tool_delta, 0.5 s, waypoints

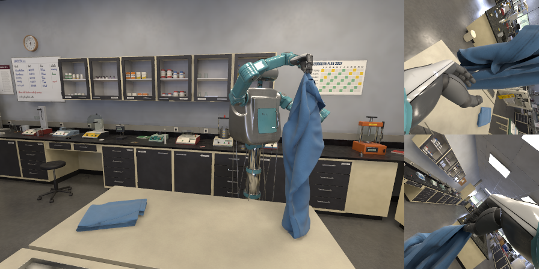R 553 -157 1022, 3 82 -57, 20 -56 -80, 0, tips 14 37 125, 21 47 125, 2 47 125. L 610 135 1129, -99 2 -13, -12 -66 75, 36, tips 15 -21 125, 21 -72 126, 4 -72 125. Base. Camera 778, 0 18 98, 100 -1 0

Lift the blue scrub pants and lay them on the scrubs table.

R500500499t505531486i498481491m503490494 L521485504503548449499t500500500m500499500 B500500500
